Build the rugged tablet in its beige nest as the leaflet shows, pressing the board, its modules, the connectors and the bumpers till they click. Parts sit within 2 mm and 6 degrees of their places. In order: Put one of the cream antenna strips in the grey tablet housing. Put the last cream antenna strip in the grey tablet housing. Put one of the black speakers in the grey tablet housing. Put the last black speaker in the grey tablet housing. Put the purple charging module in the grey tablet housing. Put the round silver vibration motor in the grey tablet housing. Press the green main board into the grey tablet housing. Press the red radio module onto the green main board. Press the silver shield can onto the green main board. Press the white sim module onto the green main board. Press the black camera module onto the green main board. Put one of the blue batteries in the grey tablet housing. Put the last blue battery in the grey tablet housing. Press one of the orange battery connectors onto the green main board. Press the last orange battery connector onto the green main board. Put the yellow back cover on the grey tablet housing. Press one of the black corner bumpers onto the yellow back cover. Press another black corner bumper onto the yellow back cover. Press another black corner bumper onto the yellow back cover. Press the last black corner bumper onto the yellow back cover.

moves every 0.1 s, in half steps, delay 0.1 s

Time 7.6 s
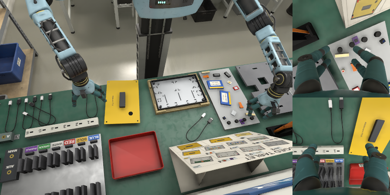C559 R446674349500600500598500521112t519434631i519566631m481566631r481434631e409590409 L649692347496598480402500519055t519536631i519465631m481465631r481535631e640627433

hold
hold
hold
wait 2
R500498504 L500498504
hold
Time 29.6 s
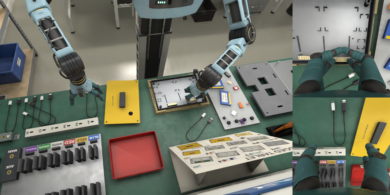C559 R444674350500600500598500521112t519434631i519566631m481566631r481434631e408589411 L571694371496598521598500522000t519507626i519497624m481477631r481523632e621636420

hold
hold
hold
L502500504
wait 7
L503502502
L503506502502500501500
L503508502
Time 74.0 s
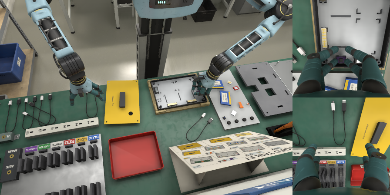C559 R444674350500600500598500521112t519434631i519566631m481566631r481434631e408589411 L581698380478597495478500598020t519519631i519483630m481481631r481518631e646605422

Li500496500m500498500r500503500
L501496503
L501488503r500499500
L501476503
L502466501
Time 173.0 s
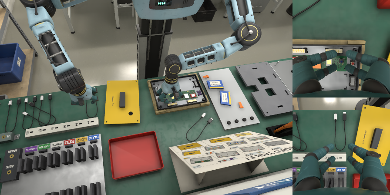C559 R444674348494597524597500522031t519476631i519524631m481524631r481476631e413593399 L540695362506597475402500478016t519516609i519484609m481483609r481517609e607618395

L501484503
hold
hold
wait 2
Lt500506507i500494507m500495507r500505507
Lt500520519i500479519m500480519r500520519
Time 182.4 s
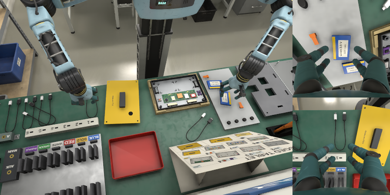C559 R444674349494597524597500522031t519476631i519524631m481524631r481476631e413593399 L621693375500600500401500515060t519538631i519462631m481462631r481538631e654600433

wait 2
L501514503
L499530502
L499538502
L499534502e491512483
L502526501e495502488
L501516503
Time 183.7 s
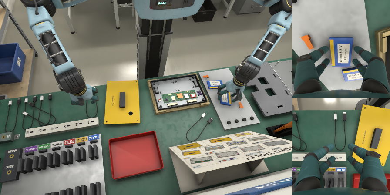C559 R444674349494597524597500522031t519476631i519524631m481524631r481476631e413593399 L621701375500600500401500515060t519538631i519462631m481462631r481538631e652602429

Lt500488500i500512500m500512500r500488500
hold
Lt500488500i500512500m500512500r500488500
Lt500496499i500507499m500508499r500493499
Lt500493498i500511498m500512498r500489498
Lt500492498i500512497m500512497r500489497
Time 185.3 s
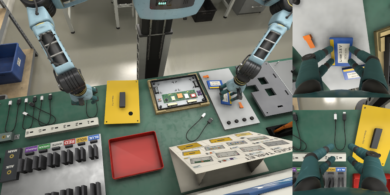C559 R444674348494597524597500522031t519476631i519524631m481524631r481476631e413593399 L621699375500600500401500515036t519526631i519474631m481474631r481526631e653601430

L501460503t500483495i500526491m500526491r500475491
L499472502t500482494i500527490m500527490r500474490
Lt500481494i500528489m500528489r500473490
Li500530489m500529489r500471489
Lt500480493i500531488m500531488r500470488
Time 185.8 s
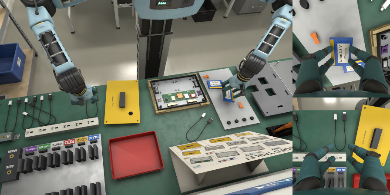C559 R444674349494597524597500522031t519476631i519524631m481524631r481476631e413593399 L621692375500600500401500515036t519526631i519474631m481474631r481526631e654598433

hold
hold
L499484502
L495470501500502500500
L478458506500510500500
L454458510500520500500
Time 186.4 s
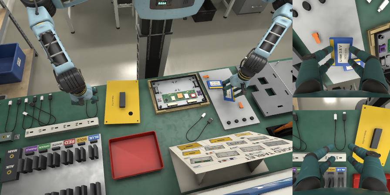C559 R444674349494597524597500522031t519476631i519524631m481524631r481476631e413593399 L620688375500600500401500516036t519526631i519474631m481474631r481526631e655598433

L429470514500530500500
L409484516500538500500
L398494519500544500500
L396498520500546500500
L395498522500546500500e470512441
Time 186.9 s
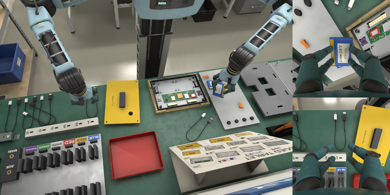C559 R444674349494597524597500522031t519476631i519524631m481524631r481476631e413593399 L604684378500600500408500539036t519525631i519474631m481474631r481526631e653598429

L395498522500546500500e464510435
L395498522499546502500
L396498520501546503500
L395498522501544503500
L395498522500546500500
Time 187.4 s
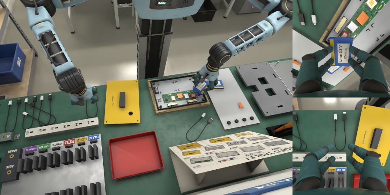C559 R444674349494597524597500522031t519476631i519524631m481524631r481476631e413593399 L584684381500600500424500565036t519525631i519474631m481474631r481526631e646600416

L393498521500546500500
L395498522500546500500
L395498522501546503500
L396500520499546502500
L396502520499546502500
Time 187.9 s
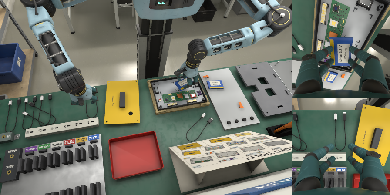C559 R444674348494597524597500522031t519476631i519524631m481524631r481476631e413593399 L559684385501600500453500588036t519525631i519474631m481474631r481526631e631604402

L400510520499544502500
L421530516499534502500
L446552513499522502500
L473558507499512502500
L490550506
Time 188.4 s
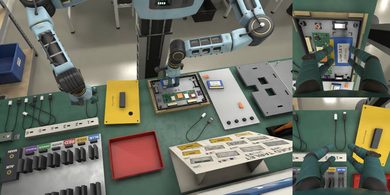C559 R443674348494597524597500522031t519476631i519524631m481524631r481476631e413593399 L541690388501600500477500597036t519525631i519474631m481474631r481526631e614609394

L501532503
hold
hold
hold
hold
hold
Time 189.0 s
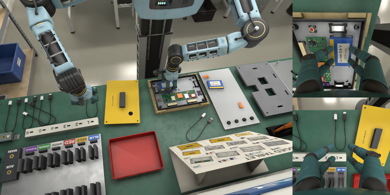C559 R444674348494597524597500522031t519476631i519524631m481524631r481476631e413593399 L540695388500600500479500598036t519525631i519474631m481474631r481526631e612613394

hold
L502498504
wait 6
L502504501
L502508501
L502510501
L502508501
L501506503500500500500
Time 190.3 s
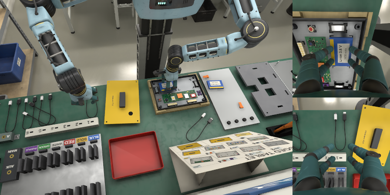C559 R444674348494597524597500522031t519476631i519524631m481524631r481476631e413593399 L541696388500600500479500598036t519525631i519474631m481474631r481526631e612613394

L501506503
L501508503
L501508503
hold
hold
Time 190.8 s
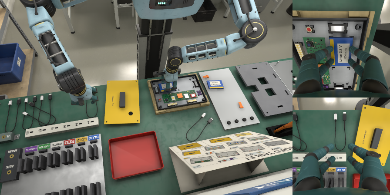C559 R444674349494597524597500522031t519476631i519524631m481524631r481476631e413593399 L540698388500600500478500598036t519525631i519474631m481474631r481526631e611614394

hold
L503498502
Li500530488m500530488r500471488
Lt500487496i500521493m500521493r500480493
Lt500501500i500503499m500503499r500498499
L501498503t500511500i500490500m500490500r500511500
Lt500513500i500488500m500487500r500513500
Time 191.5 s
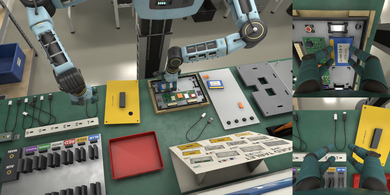C559 R444674349494597524597500522031t519476631i519524631m481524631r481476631e413593399 L541698388500600500478500598036t519526631i519474631m481474631r481526631e611614394

L501498503i500487500m500487500r500513500
Li500494500m500494500r500506500
Lt500501500
L502496501
L502486501
L502470501
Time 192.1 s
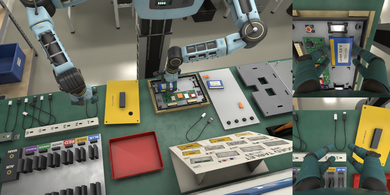C559 R444674349494597524597500522031t519476631i519524631m481524631r481476631e413593399 L541698388500600500479500598060t519538631i519462631m481462631r481538631e611614394

L505450503
L511434504
L542434508500502500500
L575446511500504500500
L605466515501506498500
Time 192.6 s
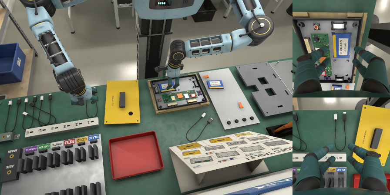C559 R443674348494597524598500522031t519476631i519524631m481524631r481476631e413593399 L543688388500600499479501598060t519538631i519462631m481462631r481538631e616609394

L623484516501506498500
L631494518501506498500
L632498519501506498500
L632500519503508499500
L631500518500508500500
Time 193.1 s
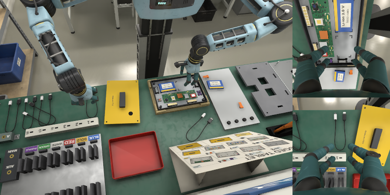C559 R444674349494597524597500522031t519476631i519524631m481524631r481476631e413593399 L567684391500600499483501599060t519538631i519462631m481462631r481538631e637601406

L632500519500508500500
L632500519501506498500e568466614
L632500519501506498500e555466616
L627504516501506498500e541478612
L608520514501506498500e530494596
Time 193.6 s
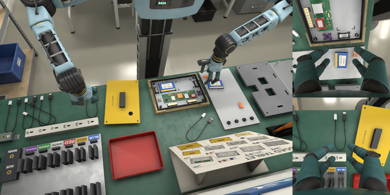C559 R444674349494597524598500522031t519476631i519524631m481524631r481476631e413593399 L595684395499600500489500599060t519538631i519462631m481462631r481538631e654594430

L583538512e513510561
L552550510
L525548505
L510534503
hold
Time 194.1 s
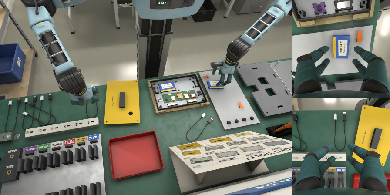C559 R444673349494597524598500522031t519476631i519524631m481524631r481476631e413593399 L611691397500600500491500600060t519538631i519462631m481462631r481538631e657595442

hold
hold
hold
hold
hold
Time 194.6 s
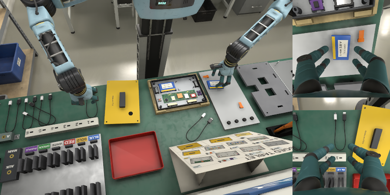C559 R444674349494597524597500522031t519476631i519524631m481524631r481476631e413593399 L611693397500600500491500600060t519538631i519462631m481462631r481538631e657595441

hold
L497500501
hold
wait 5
L502514501
L503528502
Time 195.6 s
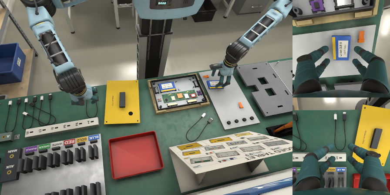C559 R444674349494597524597500522031t519476631i519524631m481524631r481476631e413593399 L611693397500600500491500600060t519538631i519462631m481462631r481538631e657595441

L502536504
L501534503
L501526503
L501518503
hold
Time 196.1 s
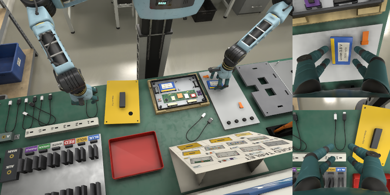C559 R444674348494597524597500522031t519476631i519524631m481524631r481476631e413593399 L611700397500600500491500600060t519538631i519462631m481462631r481538631e656598438

L499504502
hold
hold
L501500503
Lt500488500i500512500m500512500r500488500
hold
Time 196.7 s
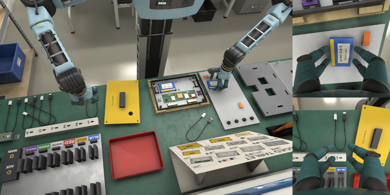C559 R444674349494597524597500522031t519476631i519524631m481524631r481476631e413593399 L611701397500600500491500600060t519538631i519462631m481462631r481538631e656598437

Lt500489500i500512500m500512500r500488500
Lt500498500i500507499m500507499r500494499
Lt500494499i500511498m500511498r500490498
Lt500493498i500512497m500512497r500489497
Lt500492498i500512497m500512497r500488497
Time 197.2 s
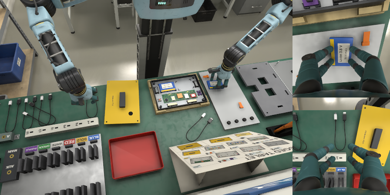C559 R444674349494597524597500522031t519476631i519524631m481524631r481476631e413593399 L611700397500600500491500600036t519526631i519474631m481474631r481526630e656598437

Lt500491498i500513497m500513497r500487497
Lt500490498i500515496m500515496r500486497
Li500516496m500516496r500484496
Lt500489497i500518495m500517495r500483495
L501494503t500488497i500519495m500519495r500482495
L501486503t500487496i500520494m500520494r500480494
L501470503t500486496i500521493m500521493r500479493
L499458502t500485495i500523492m500523492r500478492
L499454502t500484495i500524491m500524491r500477492
L499460502t500483495i500525491m500525491r500475491
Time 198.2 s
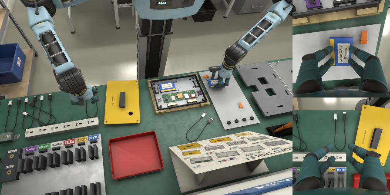C559 R444674348494597524597500522031t519476631i519524631m481524631r481476631e413593399 L611697397500600500491500600036t519526631i519474631m481474631r481526631e656597440

L502474501i500527490m500527490r500474491
L502488501t500482494i500528489m500528489r500473490
Lt500481494i500529489m500529489r500472489
Lt500480493i500530488m500530488r500470488
L499498502t500479493i500531487m500531487r500469488
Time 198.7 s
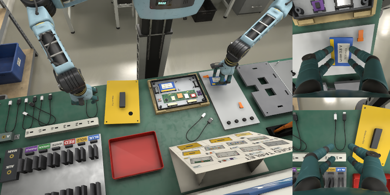C559 R444674349494597524597500522031t519476631i519524631m481524631r481476631e413593399 L611692397500600500491500600036t519526631i519474631m481474631r481526631e657595442

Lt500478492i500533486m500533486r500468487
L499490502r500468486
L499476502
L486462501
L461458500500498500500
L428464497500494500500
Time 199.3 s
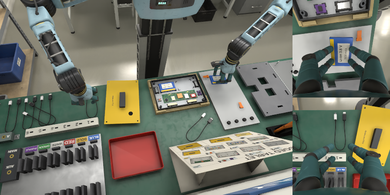C559 R444674349494597524597500522031t519476631i519524631m481524631r481476631e413593399 L610687397500600500491500600036t519526631i519474631m481474631r481526631e657594443

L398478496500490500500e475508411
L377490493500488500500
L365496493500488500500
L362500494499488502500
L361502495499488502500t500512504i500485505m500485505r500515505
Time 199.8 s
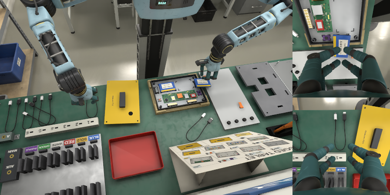C559 R444674348494597524597500522031t519476631i519524631m481524631r481476631e413593398 L587684395501600500484500599000t519509625i519496623m481494624r481506624e652597426

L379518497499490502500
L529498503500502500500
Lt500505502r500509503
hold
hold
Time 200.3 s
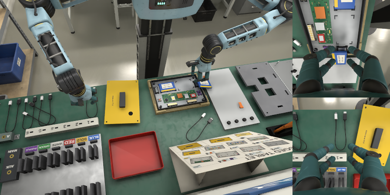C559 R443674348494597524597500522031t519476631i519524631m481524631r481476631e413593399 L580684394501600500482500598031t519524631i519477631m481477631r481523631e646600416

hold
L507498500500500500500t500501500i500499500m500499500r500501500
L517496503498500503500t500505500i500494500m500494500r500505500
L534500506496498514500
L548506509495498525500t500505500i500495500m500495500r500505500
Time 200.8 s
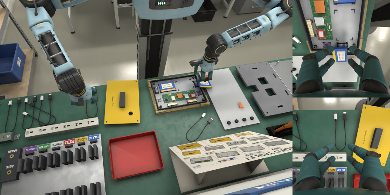C559 R443674348494597524597500522031t519476631i519524631m481524631r481476631e413593399 L583684395500600500482500598037t519527631i519473631m481473631r481526631e649599420

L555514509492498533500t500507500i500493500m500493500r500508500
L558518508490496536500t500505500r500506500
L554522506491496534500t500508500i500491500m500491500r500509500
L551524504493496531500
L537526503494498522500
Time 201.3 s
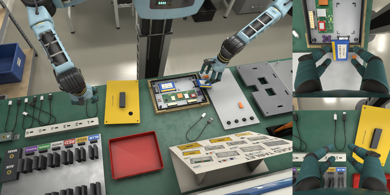C559 R444673349494597524598500522031t519476631i519524631m481524631r481476631e413593399 L594687396476597495480500598056t519536631i519464631m481464631r481536631e657596441

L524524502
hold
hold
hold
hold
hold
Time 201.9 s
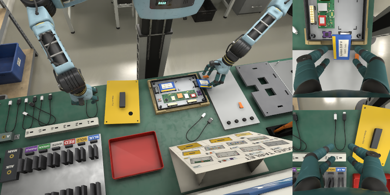C559 R444674349494597524597500522031t519476631i519524631m481524631r481476631e413593398 L597691396469595493479501598061t519539631i519461631m481461631r481539631e658596447

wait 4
L495514501499498502500
L488528500
L487534499
L488532500500500500500
L492522502
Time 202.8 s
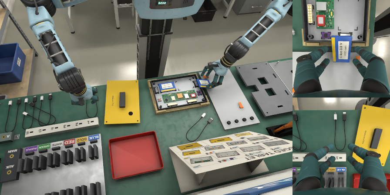C559 R444674349494597524597500522031t519476631i519524631m481524631r481476631e413593398 L596694396469595492478501598061t519539631i519461631m481461631r481539631e657597444

L495516501
hold
L499504502
hold
hold
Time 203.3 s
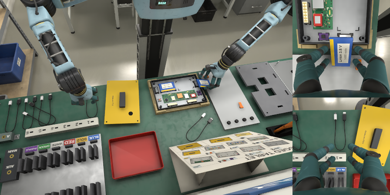C559 R444674349494597524597500522031t519476631i519524631m481524631r481476631e413593399 L595698396469595493479501598061t519539631i519461631m481461631r481539631e656599442

Lt500488500i500512500m500512500r500488500
hold
Lt500488500i500512500m500512500r500488500
Lt500496499i500507499m500507499r500493499
Lt500493498i500510498m500511498r500489498
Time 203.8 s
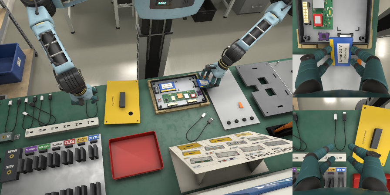C559 R444674349494597524597500522031t519476631i519524631m481524631r481476631e413593398 L595697396469595492479501598041t519528632i519471631m481471631r481529632e656599442

Lt500492498i500511497m500511497r500488497
Li500511497m500511497r500489497
Lt500492498i500513497m500512497r500488497
Lt500491498i500514497m500514497r500487497
Lt500490498i500515496m500515496r500485496
Lt500489498i500517496m500516496r500484496
L499498502t500488497i500518495m500518495r500483495
L499494502i500519494m500519494r500481494
L499486502t500487496i500521493m500521493
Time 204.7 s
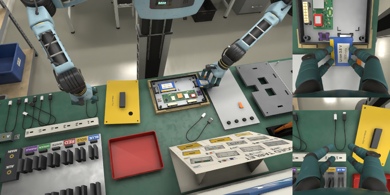C559 R444674349494597524597500522031t519476631i519524631m481524631r481476631e413593398 L595697396469595493479501598036t519525631i519473631m481474631r481526631e656599442

L501478503t500486496i500522493m500522493r500479493
L501470503t500485495i500523492m500523492r500478492
L501468503t500484495i500525492m500524492r500476492
L499468502t500483495i500526491m500526491r500475491
L500474500t500482494i500527490m500527490r500474490
